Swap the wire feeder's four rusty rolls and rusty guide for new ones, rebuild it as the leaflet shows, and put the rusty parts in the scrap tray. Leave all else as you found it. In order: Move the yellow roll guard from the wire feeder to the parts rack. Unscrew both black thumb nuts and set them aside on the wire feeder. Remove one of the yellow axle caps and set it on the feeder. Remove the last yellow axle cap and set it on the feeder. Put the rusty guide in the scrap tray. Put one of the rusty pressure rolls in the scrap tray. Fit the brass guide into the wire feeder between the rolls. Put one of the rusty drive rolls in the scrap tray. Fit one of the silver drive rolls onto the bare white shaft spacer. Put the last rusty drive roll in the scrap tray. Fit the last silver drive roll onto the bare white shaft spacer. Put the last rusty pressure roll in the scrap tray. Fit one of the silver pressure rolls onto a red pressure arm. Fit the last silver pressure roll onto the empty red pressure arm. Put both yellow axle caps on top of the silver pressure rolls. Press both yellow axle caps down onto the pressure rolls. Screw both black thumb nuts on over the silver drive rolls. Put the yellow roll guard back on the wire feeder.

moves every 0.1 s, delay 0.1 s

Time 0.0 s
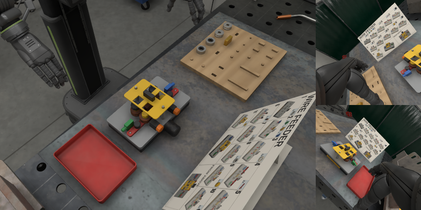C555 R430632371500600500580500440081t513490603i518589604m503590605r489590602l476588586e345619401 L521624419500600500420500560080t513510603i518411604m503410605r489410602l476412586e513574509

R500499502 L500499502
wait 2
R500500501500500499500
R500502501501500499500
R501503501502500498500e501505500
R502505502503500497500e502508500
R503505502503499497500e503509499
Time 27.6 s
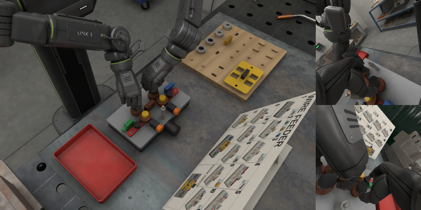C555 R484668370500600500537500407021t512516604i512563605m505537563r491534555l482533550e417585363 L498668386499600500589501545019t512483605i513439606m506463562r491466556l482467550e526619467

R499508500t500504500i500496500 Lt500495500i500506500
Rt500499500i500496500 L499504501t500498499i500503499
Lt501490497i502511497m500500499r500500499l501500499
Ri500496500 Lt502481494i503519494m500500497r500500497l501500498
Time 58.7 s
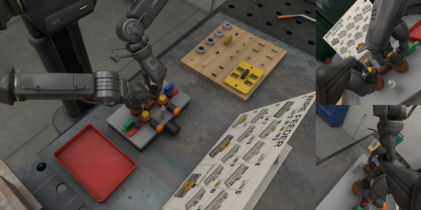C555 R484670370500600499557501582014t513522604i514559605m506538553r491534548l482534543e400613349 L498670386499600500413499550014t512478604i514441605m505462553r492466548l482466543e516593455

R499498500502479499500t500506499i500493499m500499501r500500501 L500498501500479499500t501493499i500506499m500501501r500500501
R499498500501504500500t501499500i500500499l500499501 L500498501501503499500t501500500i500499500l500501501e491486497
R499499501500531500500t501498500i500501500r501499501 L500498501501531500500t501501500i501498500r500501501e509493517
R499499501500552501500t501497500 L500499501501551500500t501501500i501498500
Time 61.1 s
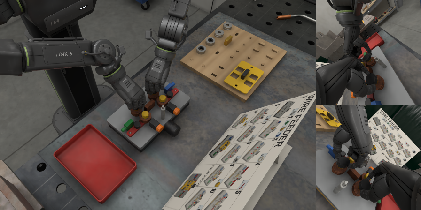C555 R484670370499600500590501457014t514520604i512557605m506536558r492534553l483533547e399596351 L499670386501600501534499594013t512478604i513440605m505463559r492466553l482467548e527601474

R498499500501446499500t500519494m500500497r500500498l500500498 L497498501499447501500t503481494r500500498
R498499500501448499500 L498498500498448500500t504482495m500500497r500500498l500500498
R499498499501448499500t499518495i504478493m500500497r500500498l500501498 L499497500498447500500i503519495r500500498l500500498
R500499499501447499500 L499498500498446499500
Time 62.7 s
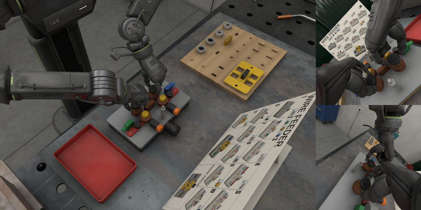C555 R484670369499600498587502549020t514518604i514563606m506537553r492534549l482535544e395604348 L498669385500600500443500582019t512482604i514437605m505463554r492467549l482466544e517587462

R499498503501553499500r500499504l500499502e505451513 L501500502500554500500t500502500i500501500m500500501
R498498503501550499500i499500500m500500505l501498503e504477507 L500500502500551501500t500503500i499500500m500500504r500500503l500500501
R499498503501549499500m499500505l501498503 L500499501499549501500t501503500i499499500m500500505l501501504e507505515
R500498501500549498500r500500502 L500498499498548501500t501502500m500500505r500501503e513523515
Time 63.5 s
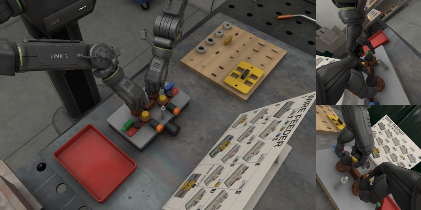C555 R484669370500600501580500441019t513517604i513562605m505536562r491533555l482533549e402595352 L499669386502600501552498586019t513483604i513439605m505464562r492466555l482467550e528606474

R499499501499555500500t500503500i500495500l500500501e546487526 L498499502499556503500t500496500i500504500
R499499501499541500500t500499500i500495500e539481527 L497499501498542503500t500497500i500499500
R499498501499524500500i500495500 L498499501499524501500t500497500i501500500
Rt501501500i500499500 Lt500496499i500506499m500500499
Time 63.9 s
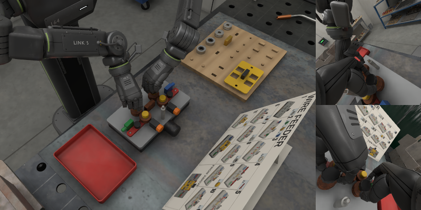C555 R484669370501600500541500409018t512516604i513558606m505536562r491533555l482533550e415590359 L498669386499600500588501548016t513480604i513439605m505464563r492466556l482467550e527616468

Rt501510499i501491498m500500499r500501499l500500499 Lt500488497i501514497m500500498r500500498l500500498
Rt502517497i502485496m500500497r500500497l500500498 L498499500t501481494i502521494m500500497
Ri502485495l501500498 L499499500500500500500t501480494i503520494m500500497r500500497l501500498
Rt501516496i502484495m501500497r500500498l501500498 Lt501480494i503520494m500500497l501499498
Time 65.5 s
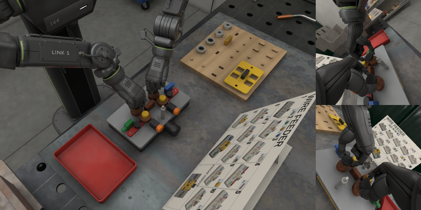C555 R484669370499600500595501470015t515521604i513558605m506538552r492535548l482535543e399591353 L498669386501600501522499598014t513478604i512441605m506462553r491465548l482466543e527600475

R499498500500450499500t498519494i503477492e487507494 L499497501499450500500
R500497499500451499500 L500497500498450499500
R500497499501449498500 L499497500499448499500
R499497499501447499500 L499497500499446499500e488496468
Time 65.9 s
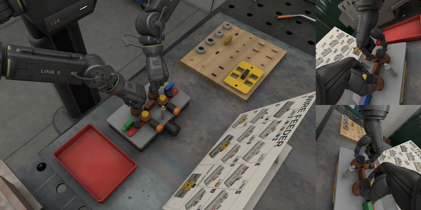C555 R484669370499600499597502525014t515521604i512558605m506538552r492536547l482535543e395596350 L498669386500600500466500594014t514478604i512441605m506462553r491465548l482466543e526602471

R499497499502440499500 L499497500500441500500t499480493r500499499l500499499e476479455
R499497500502434499500t496518494 L499497500500435499500e462462445
R499496500502438498500 L500496501500439499500e455457446
R499496500502450498500 L500496501500451498500e456462456
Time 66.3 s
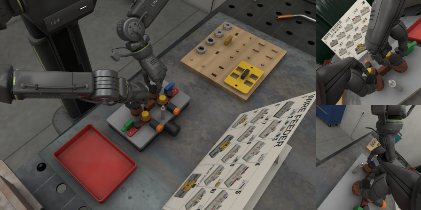C555 R484669370499600499559501580014t514522604i512559605m506538552r492536547l482535543e400611348 L498669386499600500415499552014t512478604i512441605m506462553r491464547l482465542e516593456

R499496500502468499500 L500496502500468498500e468474472
L500496502
hold
hold
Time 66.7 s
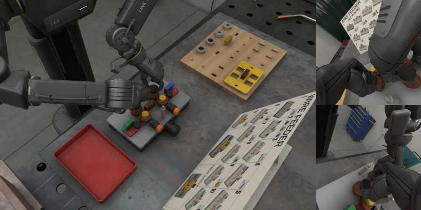C555 R484669370500600501535499594014t513522604i512559606m506538552r492536547l482535543e405614350 L498669385501600500404500527014t512479604i512442605m506462552r491464547l482465542e508586449

hold
R499499502 L499499502500500500500
hold
hold
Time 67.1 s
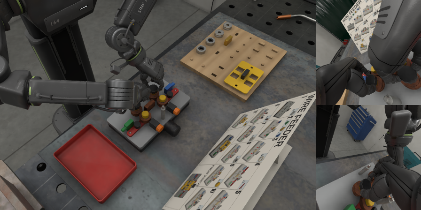C555 R484669370500600501535499594014t512522604i512559606m506538552r492536547l482535543e405614350 L498669385501600500403501526014t512479604i512442605m506462552r491464547l482465542e508586448

hold
hold
R499499502 L500499502500500500500
hold
hold
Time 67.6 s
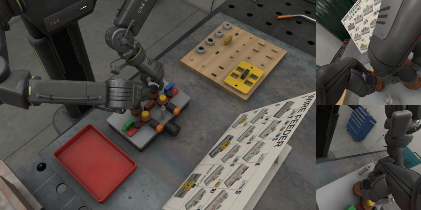C555 R484669370500600501535499594014t511521604i512559605m506538552r492536547l482535543e405614350 L498669385501600500403501525014t512479604i512442605m506462552r491464547l482465542e508587448

Ri504475491
R500498501500503500500t500511497i503485496 L500498502500504501500t501487497i502512497
R500497500499511500500t500502500i500497500 L500497502500513501500t500498500i500502500
R501496499499525500500t500499500i500501500 L500496502500527501500t500501500i500499500
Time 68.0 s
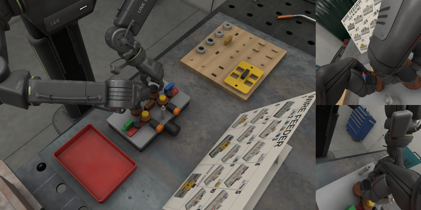C555 R484669370500600501538499592016t511520604i512559606m506538552r492536547l482535543e405614350 L498669386501600500404501529015t512480604i512441605m506462552r491464547l482465542e508586449

R500497499499544500500t500499500i500501500e471483492 L500497502500546501500t500501500i500498500e520495531
R500498500499558500500t500498500i500501500 L500498502500559500500t499501500i500498500
R500499501500563499500t500497500i500501500e474458498 L499499502499564500500t499501500i500498500e530506545
R500499502500562499500t501495500i500503499m500499503r500500501l500500501 L499500502499562500500t499504499i500496500m500501503r500500501l500501502e530514544
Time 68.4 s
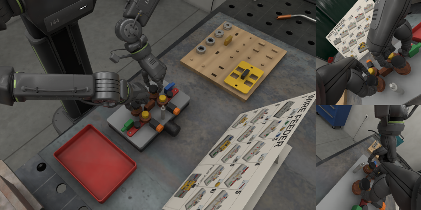C555 R484669369499600499581502559019t511519604i512563606m506538552r492536547l482535543e396606348 L498668386501600501433500575019t512482605i512439605m506462552r491464547l482465542e515585460

R499499502501556498500m500499506r500499503l501498503e502441515 L499500502499558501500i500497500m500500505r500501503e527520540
R498499503501551499500m500499507r500497504l500498504e506457514 L499501502499553501500t500503500m500500506r500503504l501502505e520517531
R498499503501547499500t501499500i501500500m500499506r500499505l500499502e505485506 L499500502499550501500m500500505r500501505l500501503
R499499502500547499500l500500501 L499499501499549501500m500500504e509511514
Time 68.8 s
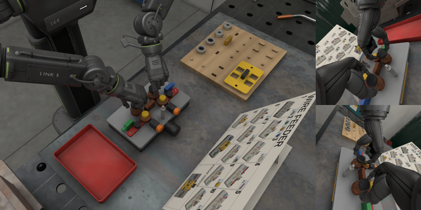C555 R484669370499600500600501503023t512515604i512565605m506536560r492533551l482533546e396592351 L498669386500600501488499599024t512486604i512436605m506463559r492467551l482467547e522590470

R500499501500549498500m500500502r500500502l501500501 L499498499498549500500t501499500m500500503r500500502l500500501e515531515
R501498500499550498500r500500502 L500499498498550501500m500500502r500500502l501500501e520556515
R501499501499554498500m500501501l500500501 L501500500498554501500
R501499501499562499500r500500502l500500501e541498516 L501500502499562502500r500500502l500500501
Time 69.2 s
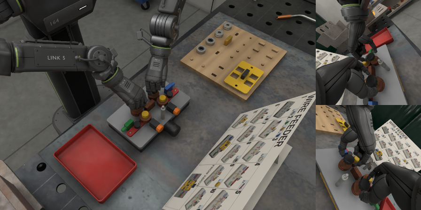C555 R484669370500600500587500450023t512515604i513564605m506536562r492534554l482533547e401594352 L498669385501600502542498591023t512485604i512436605m506463562r492466554l482467548e527602474

R500500501499561500500l500500501e547492523 L500499502498562502500l500500501
R499499502499552500500l500500501e545483528 L498499501498553503500l500500501
R498500502499535501500l500500501e534483525 L498499501498536502500l500500501
R498499501499519500500l500500502 L498499500499520501500
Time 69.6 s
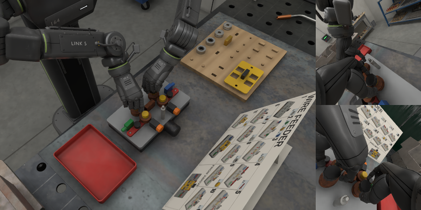C555 R484669370501600500544500410023t512515604i513564605m506537562r492534555l482533549e414590359 L499669386500600500586500551023t512485604i512436605m506463562r492466555l482467549e527614468

hold
Ll501500501
Rt500504500i499496500 Lt500495500i500506500
hold
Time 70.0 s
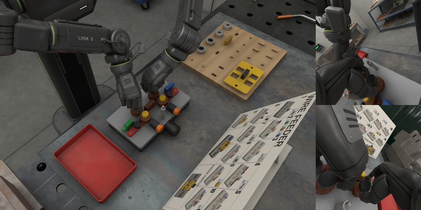C555 R484669370501600500537499407022t512515604i513563605m506537562r492534555l482533550e416588361 L498669386499600500590501544022t513485604i512437605m506463562r492466555l482467550e526615467

Rt500504500i500495500 Li500506500
R499499501t500499500i500495500 Lt500496500i500502500
Ri500495500 Li501506499
Ri500498500 Lt501489498i502513497m500500499r500500498l500500498
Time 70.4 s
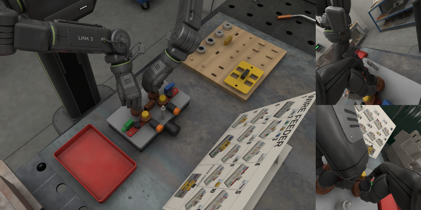C555 R484669370501600500537499407019t512516604i512558605m506537562r492534555l482533550e416588361 L498669386499600500590501544016t512481605i513441606m506463562r492466555l482467550e526615467

Rt501508499i501493498l500500499 Lt502482495i503521494m500500497
Rt501515497i502486496m500500497r500500498l501500498 Lt502480494i503522493r500500497
Rt501512498i502490497 Lt502479493i503522492m500500497l500500498
Rt501511498i502489497r500500497l501500498 Lm500500497r500500498
R499499501500496500500t501511498m500500497l501500498 L499499501500495500500r500500498l501500498
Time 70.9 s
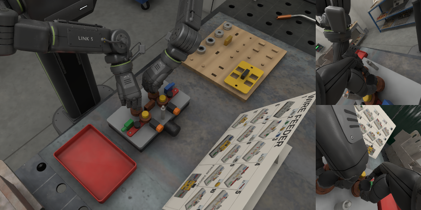C555 R484669370501600500537499407016t513518604i513557605m506537559r492534553l483533548e416588361 L498669386499600500590501544014t513480604i512442605m506463558r492466552l482467547e526615467

R500499501500489500500t501512498i502488497r500500498 L499499501500488500500i504522493m500500497r500500498l501499498
R500499501500475500500m500500497r500500498l500500498e483498491 L500499501500474499500
R499499501500457500500t501513498i502487497m500500497r500500498l500500498 L500499501500457499500t502479494m500500498r500500498l500500498
R499499501500445500500t501513497r500500498e459507477 L499499501500445499500
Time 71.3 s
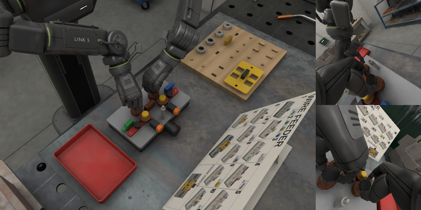C555 R484669370500600500557500418016t512519604i513557605m506537556r492533551l483533546e412588359 L498669386501600500577499564014t512479604i514442606m506463555r492466550l482466545e528613471

R499498501500440500500i501486496m500500498r500500498l500500498 L499498501499440500500t503480494m500499498r500499498l500500498
R499498500500441500500t501515496i502483495m500500498r500501498e460517478 L499498502499442501500e496461508
R499499500500443500500t501516496i503481494m500501498l500501499 L498498502499444501500e497480502
R498499500501446499500t501518495i504479493l500501499e477510490 L498498502499446501500
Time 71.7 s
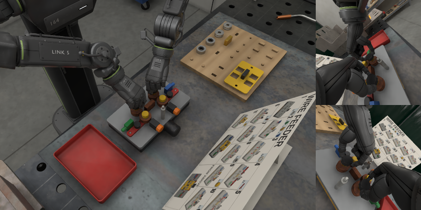C555 R484669370499600500595501470015t513520604i513558605m506537553r492534548l482533544e399591352 L498669386500600501522499598015t512479604i514442606m506462553r492466548l482466543e527601475

R499498501501447499500r499501499e484515491 L499498501499447500500t503480494r500499499l500499500
R499498501501449498500l500501499 L499497501498448499500
R499497501501449498500i502479493 L499497501499448499500
R499497501501445499500 L498497501499444499500e486497464
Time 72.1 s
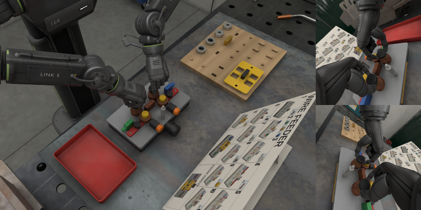C555 R484669370499600499596501528015t513520604i514558606m506538553r491535548l482535543e394598349 L498669386500600500464500593015t513479604i514442606m506462553r492465547l482465543e526601471

R499497501501439499500i502478492r500501499 L498497501500439500500e474479452
R498497501502434500500 L498498500501434499500e459461442
R498497501503432499500 L499498500501433499500e445452438
R498497501503441500500t499518495i504479493r500501500 L499497501501442498500e446459448
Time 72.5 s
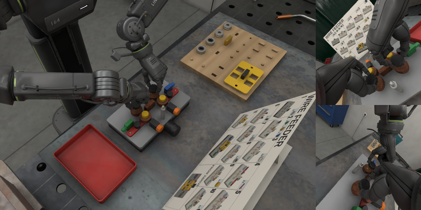C555 R485669370500600499556501583015t514520604i512558605m506538553r491536547l482535543e401612349 L498669386498600500413499549015t513479604i514442606m506462553r492465547l482465543e516592455

R498497501502455500500e537510514 L499496501501455498500e456472462
R498498501501473500500 L499497501501472498500e472486477
hold
hold
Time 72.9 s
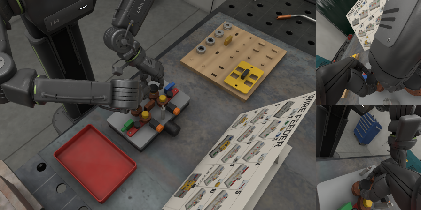C555 R484668370501600501519499598015t512521604i514558606m506538553r492536547l482535543e409615352 L498668386500600500401500511015t513479604i514442606m506462553r492465547l482465543e504584446

hold
hold
R499495501 L499495501e497495500
R499491501t504517495i502478492 L499491501e495491501
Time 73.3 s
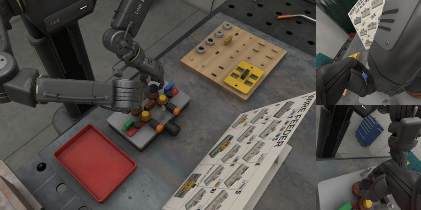C555 R484668370500600501518499598015t511521604i514558606m506538553r492536547l482535543e410615352 L498668386500600500400500510015t513479604i514442606m506462553r492465547l482465543e503584445

R498488500 L499488502500501500500e496489503
R496488500499502500500 L500488503500503500500
R493491499499506500500 L501491506500506500500
R489494498500510500500 L502494509500510500500t503480494r499499499
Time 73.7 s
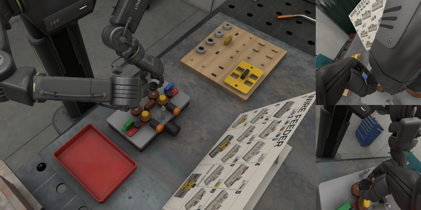C555 R483665369500600500521500598016t513519604i513557605m506538553r492536547l482535543e408613351 L498664386501600500401500512015t514479604i514442606m506462553r492465547l482465543e503580447

R483499496500515501500 L502498513500515500500
R479501494500519501500e466496489 L503500515500519500500
R476503493500521500500e462495489 L503502517500522500500
R476503493500521500500e463494491 L503504518500523500500
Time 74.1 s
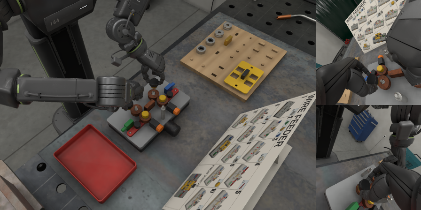C555 R477665367500600500539500592016t513519604i513557605m506538553r492536547l482535543e398611348 L499664390501600500405501531015t515480604i514442606m506462553r491464547l482465543e507578453

R478505494500519500500 L503506519500523501500
R482506495500516501500 L503508519500523501500e521507529
R486511496500513500500 L504510518500523501500e525514530
R490516497500509500500 L503511517500522501500e527521529
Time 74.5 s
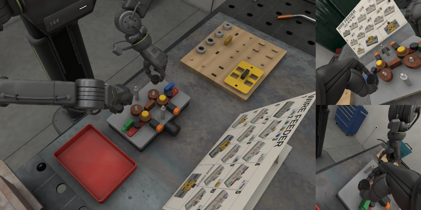C555 R471667365500600500556500583016t513519604i513557605m506538553r492536547l482535543e388610346 L500667396500600500416500555015t515480604i514442606m506462553r491464547l482465543e513579462

R494520499t502520494i502480493 L503512516500519500500e527525528
R497519500 L502512513500516500500e524527525
R498516501 L502512511500512500500e519526519
R499512501t501515496i502485496 L501513508500508500500e514524512
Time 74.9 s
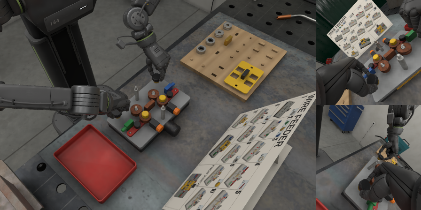C555 R470673365500600500559500580015t513519604i512557605m506538553r492536547l482535543e386613346 L502671400500600500429500570015t515480604i514442606m506462553r491464547l482465543e521587470

R499509501t501505499i501495499 L500512505499505500500e509517506
R499507501t500499500i500501500 L499512503t500484496i502517495
Rt500499500i500501500 L500510501t500495499i500506499
Rt500498500i500501500 L500508501t500501500i500499500e504512500
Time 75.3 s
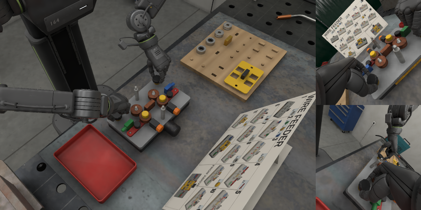C555 R470676365500600500559500580018t513517604i512559605m506538553r492536547l482535543e386614346 L502675401500600500432500573016t515480605i514442606m506462553r491464547l482465543e524592471

Rt500498500i500502500 Lt500501500i500499500e503510500
Rt500496500i500503500 Lt500501500i500498500
Rt500497500 Lt500502500i500498500
Rt500499500i500503500m500499504r500500502l500498502 L499500501t500505500i500495500m500500501r500501501l500500501
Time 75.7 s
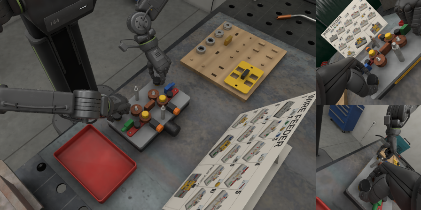C555 R469676365500600500559500580023t513514604i512562605m506538553r492536547l482535543e386614346 L502676401500600500432500573019t515482605i514439606m506462553r491464547l482465543e525594472

Rm500500505r500498505l500499504 Lt499504500m500501505l500500502
Rm500500505r500499503 Lt498502500i499498500m500502506r500502505l500501503
R500497501m499500505r500498505l500500502 L499497501m500501506r500501504l501502505
R500492501r500499504l500500501 L499493501t498500500m500500505
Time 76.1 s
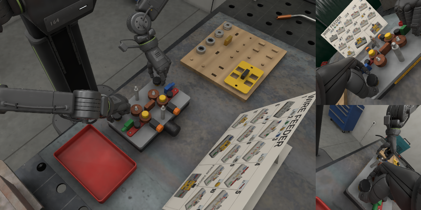C555 R469676365500600500559500580023t513514604i512564605m506538559r492535551l482534546e386614346 L502676401500600500432500573023t514486605i513436606m506464559r491466551l482466546e525594472

R501484500m500499504r500499504l500500501 L499486500r500500502l500500502
R502478498502501498500l500500501 L499478498i500500499l500500501
R506476494505501496500t499506500i500494500l501499503 L497473491t500498500i500504499r500500503l500500502
R511479488510501493500t500511500i501489500 L494473479t500492499i500509499l501500501
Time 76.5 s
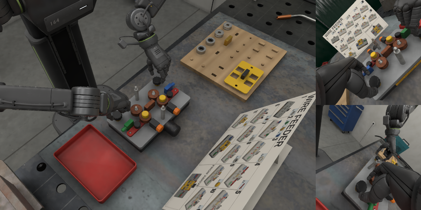C555 R470671364501600502560498580021t513516604i512563605m506536562r492534555l482533548e386613346 L501671400500600500432500573023t513486605i513437605m506463562r491466553l482467549e524591473

R516486483514500490500t500503500i501497500 L491476464t500498500i500502500r500500502l501500501
R520491479517500488500t501510498i502491498m500500498r500500498l500500499 L487480451t500494499i500504499e480491461
R521495478517500487500t500502500i500496500m499500500r500501500l500500501 L485484443t500501500i500497500e476495454
R520497480516501487500t499503500i499497500r500500501l500500501 L484486441500500500500e474498453
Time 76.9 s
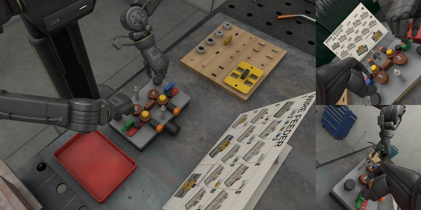C555 R477667358513597519558477578007t513525604i514553605m505536561r492534555l482533549e388619346 L498664386500600500432500573015t513480604i513442605m506463562r491466555l482467550e518588463

R517499483514501489500t499501501i499499501m500500501r500500501 L484488445
R514503488511501491500t500503499i500496499 L486490451
R510506492508501494500t501512497i502488496m500500498r500500498l500500498 L488494459
R506509496505500496500t500501500i500501500m500500501r500500499l500501500 L491499468
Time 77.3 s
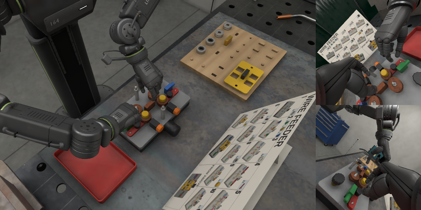C555 R482667353524592532556460573001t513529603i514548604m505536562r492534555l482532550e393626347 L493660369500600501432499573018t513482604i513439605m506463562r491466555l482467550e510589450

R502508499502500498500m500500501r500500501 L494504478
Rm500500501r500500501l500500501 L497506488
Rt500497501 L499506496
hold
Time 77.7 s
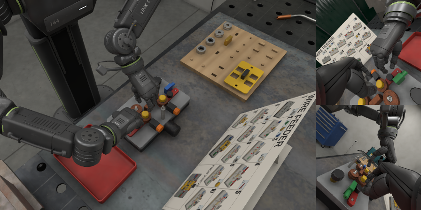C555 R483669352525591534555458572004t513527604i513552605m505536563r492534556l482533550e394628348 L492662363500600501432499573018t513482604i513439605m506463562r491466555l482467550e507592445

hold
hold
L500500501
hold
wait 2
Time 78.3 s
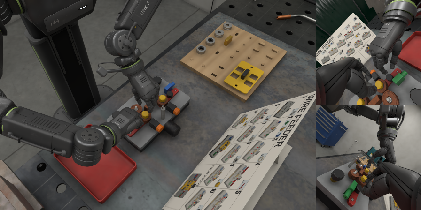C555 R483669353525591534555458572005t513526605i513552605m505537563r492534556l482533550e394628348 L492663363500600500432500573018t513482604i513439605m506463562r491466555l482467550e507592445

hold
hold
R501499502 L500499502
hold
hold
R500499502
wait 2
R499503502 L500503502
R499507502 L500508503
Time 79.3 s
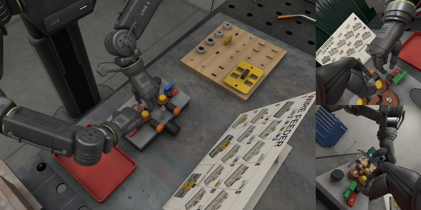C555 R483669353525591534555458572005t513526605i513552605m505537563r492534556l482533550e394628348 L492663363500600500432500573018t513482604i513439605m506463562r491466555l482467550e508592445

R499511502 L500514503
R499514502 L500519503
R499513502 L501522503e505521497
R499511502 L501521502t500498500i500502500e505522497
